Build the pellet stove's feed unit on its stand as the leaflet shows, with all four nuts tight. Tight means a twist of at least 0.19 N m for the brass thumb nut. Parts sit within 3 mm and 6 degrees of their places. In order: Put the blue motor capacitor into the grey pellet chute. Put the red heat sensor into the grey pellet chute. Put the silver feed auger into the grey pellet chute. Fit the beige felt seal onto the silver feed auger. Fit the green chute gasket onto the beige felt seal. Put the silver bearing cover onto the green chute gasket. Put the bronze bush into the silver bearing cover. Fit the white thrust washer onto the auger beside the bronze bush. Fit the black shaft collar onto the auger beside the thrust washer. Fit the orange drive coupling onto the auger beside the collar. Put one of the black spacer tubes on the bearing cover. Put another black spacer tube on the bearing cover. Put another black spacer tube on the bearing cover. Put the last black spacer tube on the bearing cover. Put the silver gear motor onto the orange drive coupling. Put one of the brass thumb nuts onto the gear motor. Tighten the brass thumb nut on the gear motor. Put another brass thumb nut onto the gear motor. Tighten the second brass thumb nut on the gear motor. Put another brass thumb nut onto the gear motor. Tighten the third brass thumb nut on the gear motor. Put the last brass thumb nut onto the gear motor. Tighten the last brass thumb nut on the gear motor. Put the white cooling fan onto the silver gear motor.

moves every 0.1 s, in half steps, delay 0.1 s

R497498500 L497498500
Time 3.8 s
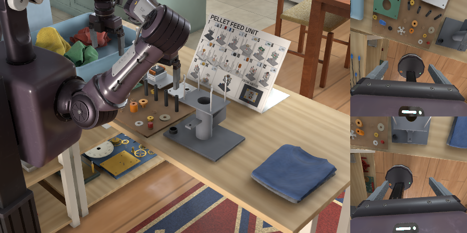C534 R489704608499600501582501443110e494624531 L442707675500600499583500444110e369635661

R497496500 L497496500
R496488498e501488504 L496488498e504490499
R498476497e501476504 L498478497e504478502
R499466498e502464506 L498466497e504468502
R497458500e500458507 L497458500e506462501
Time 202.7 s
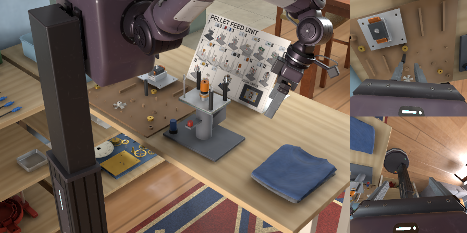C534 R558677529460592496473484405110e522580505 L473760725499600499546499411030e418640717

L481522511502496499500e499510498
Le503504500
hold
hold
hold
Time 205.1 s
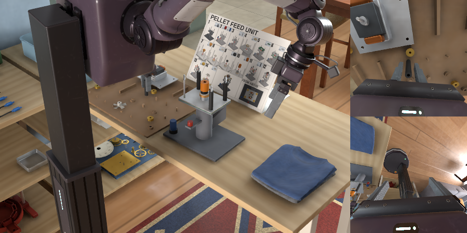C534 R558678529460592496473484405110e522581505 L471777726500600499548500412030e426648717

hold
hold
hold
hold
hold
L499478498
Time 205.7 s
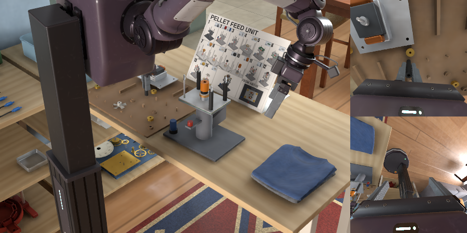C534 R558678529460592496473484405110e522581505 L471777726500600499548500412014e426648717

L500454497
L506440488500504500500
L514436475500510500500e488468504
L528438454500514500500e502476503
L542440432500516500500
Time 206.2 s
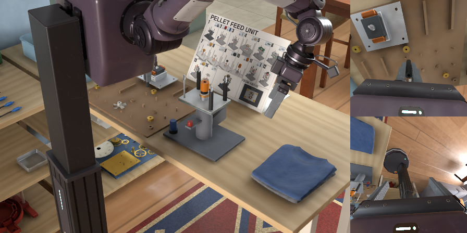C534 R558677529460592496473484405110e522581505 L475762721500600500542499409014e420641718

L545444422501518502500
L546444421501520502500
L546442421498520501500
L543438421498518501500e541484505
L539438421500518500500e547482503
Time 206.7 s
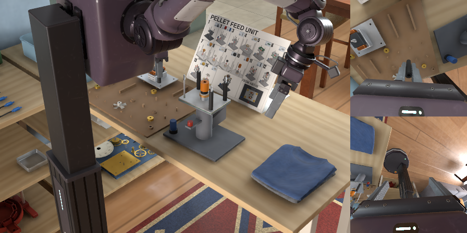C534 R559678529460592496473484405110e522581505 L488746700499600500525500403014e427638718

L540436423500518500500e553482501
L539434424500518500500e556482498
Re504500502 L537434425500520500500e561476495
L534432425500520500500e563476491
L531432425498518501500e571460485
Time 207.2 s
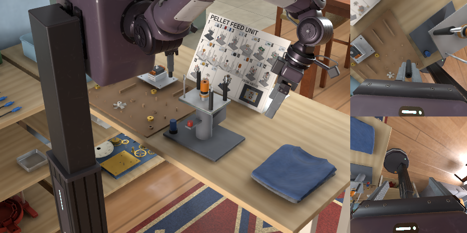C534 R559678529460592496473484405110e522580505 L499728679500600501507501400014e442632717

L530436426498518501500e571446482
L528438430500518500500e568436474
L524448435500514500500e562430469
L517458443500512500500e552444466
L513470450499512498500e540468473
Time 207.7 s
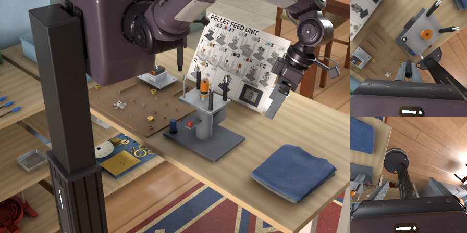C534 R559678529460592496473484405110e522581505 L507713660500600501492501400014e460615710

L509482458497510500500
L506492468498506501500
L502500479500504500500
L500502490
L498502497
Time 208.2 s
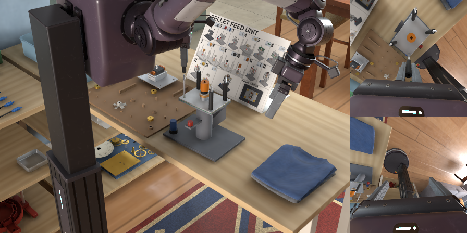C534 R559678529460592496473484405110e522581505 L509711653500600500487500401014e466614706

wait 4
L497498502
hold
hold
hold
L496502501
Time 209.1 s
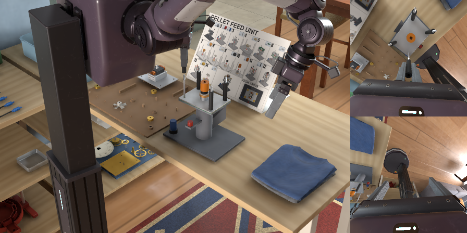C534 R559678529460592496473484405110e522581505 L509711653500600500487500401014e466614706

L494504502
L494506502
L496506501
L497506500
L497506500
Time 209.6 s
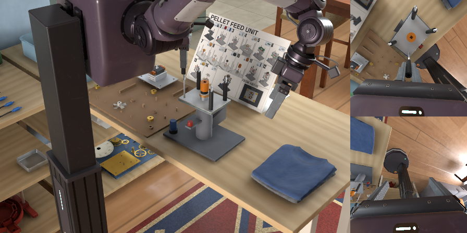C534 R559678529460592496473484405110e522581505 L508713653500600500487500401014e466615707

L497504500
L499502498
L499504498
L498504501
L497504502
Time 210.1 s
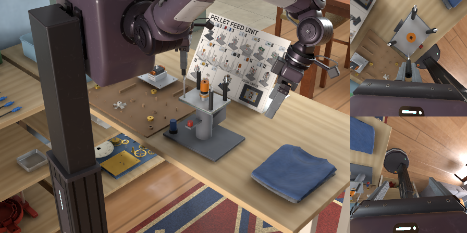C534 R558678529460592496473484405110e522581505 L508713653500600500487500401014e467615706

L495502504
L494504502
hold
L494504499
L496502498
hold
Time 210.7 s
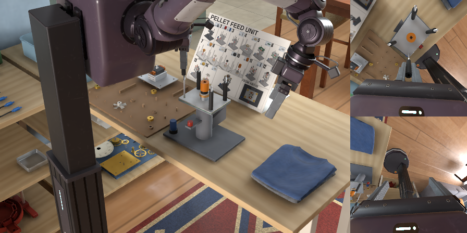C534 R559678529460592496473484405110e522581505 L508713653500600500487500401014e466615707

L497504500
L496504501
hold
hold
hold
L499504498
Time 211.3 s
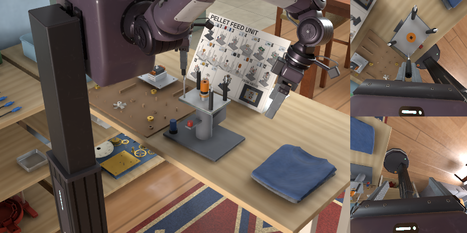C534 R559678529460592496473484405110e522581505 L508713653500600500487500401014e466615707

L502502499
L503502500
L499502506
L495500506
L490502507
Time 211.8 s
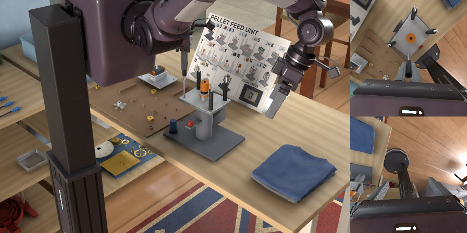C534 R559678529460592496473484405110e522581505 L509714653500600499487499401014e466616707

L488502504
L487502502
L490504500
L492502499
L494502499
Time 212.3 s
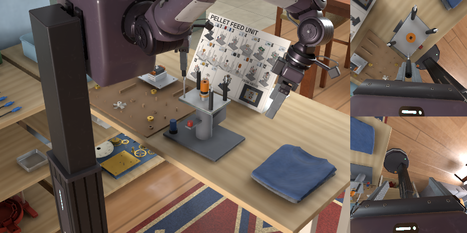C534 R559678529460592496473484405110e522581505 L508714653501600500487500401014e466616707

L496502501
hold
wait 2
L497502502
L497506502
hold
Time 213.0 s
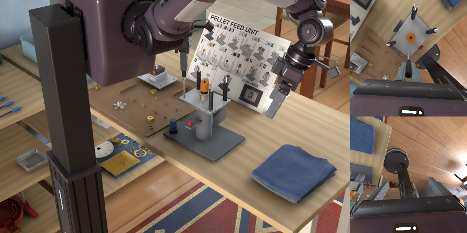C534 R559678529460592496473484405110e522581505 L509715653500600500487500401014e467617707

hold
hold
L494518502
L494538502
L494554502
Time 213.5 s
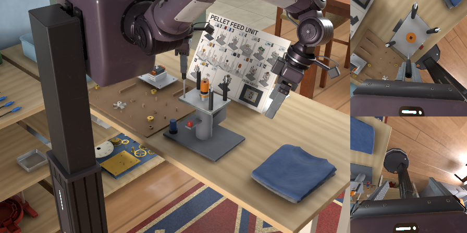C534 R559678529460592496473484405110e522581505 L508719653500600500487500401014e467619707

L494562502
L494558502
L494548502e516522491
L494534502e511516494
L494522502e506512498
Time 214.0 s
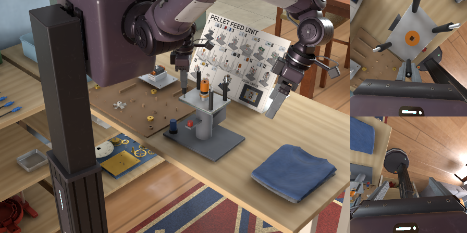C534 R559678529460592496473484405110e522581505 L508733653500600500487500401013e471627706

L494514502
L494512502
L497510502
L497506502
hold
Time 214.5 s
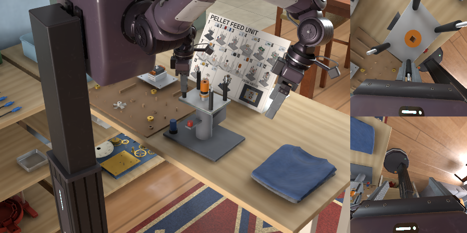C534 R559678529460592496473484405110e522580505 L509736653500600500487500401013e472629705

hold
hold
L496500501500500500515
L494500502500500500512
hold
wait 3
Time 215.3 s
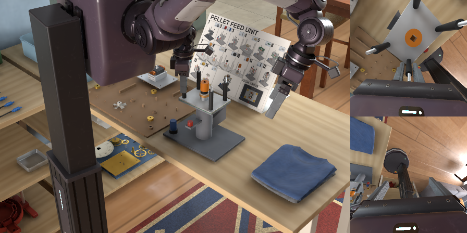C534 R559678529460592496473484405110e522580505 L508736653499600500487500401025e472629705

L500498500
hold
hold
hold
hold
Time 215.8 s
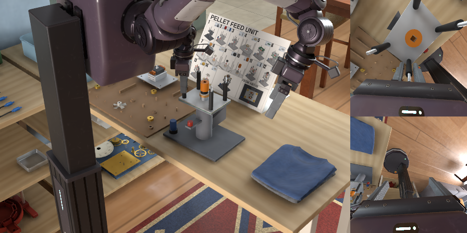C534 R559678529460592496473484405110e522580505 L508736653500600500487500401025e472629705

L497472500
L497444500
L497424500502502499500
L495416504500506500500e478450507
L485430516500516500500e467452509
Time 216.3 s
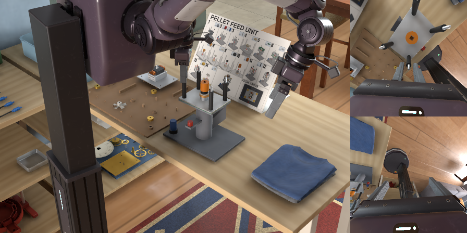C534 R559678529460592496473484405110e522580505 L508721653500600500485500401025e468620707

L470454530500526500540
L459476545500532500540
L456492558500536500540
L456500562500538500540
L456506562501538502530
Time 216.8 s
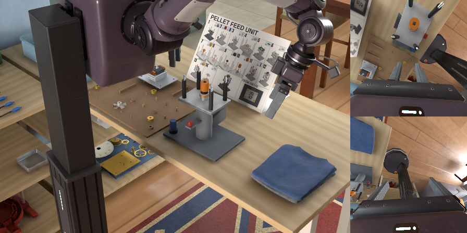C534 R558678529460592496473484405110e522581505 L499715666501600500456500410050e450616714

L458508561501536502500
L458510561500536500500e428506513
L462514563500538500500
L466516565500538500500
L467516567500538500500
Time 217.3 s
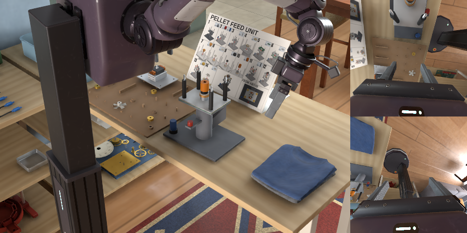C534 R558678529460592496473484405110e522580505 L489718683500600500427500431066e430619717

L469516565502538499500
L470518567503536500500e447528499
L473520567501536502500
L477520567500538500500e458526496
L479520565502538499500e469522495
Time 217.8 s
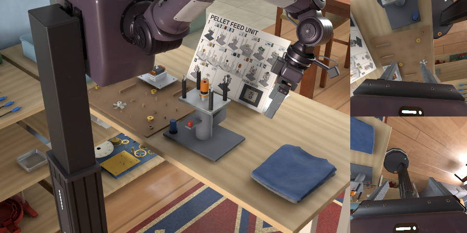C534 R558678529460592496473484405110e522581505 L482723701500600500408500461066e415626717

L480522567502538499500e479514495
L486524568500538500500e489514498
L491524569500538500500e496514501
L493524568502538499500e501510502
L496526568502538499500e512510503
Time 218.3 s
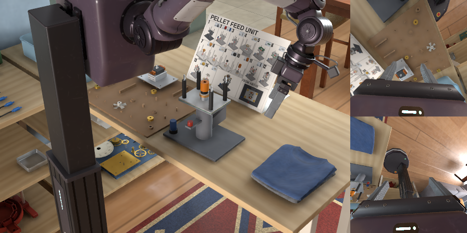C534 R558677529460592496473484405110e522580505 L478730720500600500400500496066e411630716

L497528567503536500500e519508506
L500530564503536500500e528508507
L504532562500538500500
L505536561500538500500
L508538561502538499500
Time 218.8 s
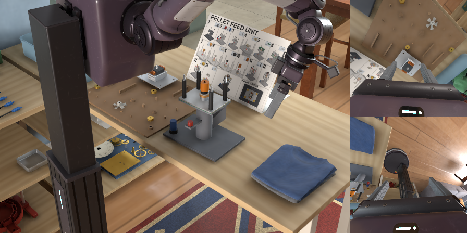C534 R558678529460592496473484405110e522581505 L479740738500600500405500531066e418632718

L510544557502538499500
L511548552502536499500e552528504
L507552547502536499500
L503556540502536499500
L500554530502534499500e542540496
